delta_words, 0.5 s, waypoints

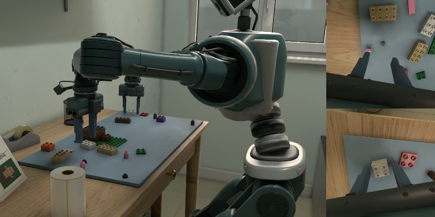R -130 418 1674, 0 100 0, 100 0 -2, 48. L -215 347 1066, 0 100 1, 49 -1 87, 48. Base. Camera 449, 1 23 97, 100 -4 0

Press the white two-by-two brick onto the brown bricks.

R right 0 close 40 L right 0 tipaway 0 B500500500
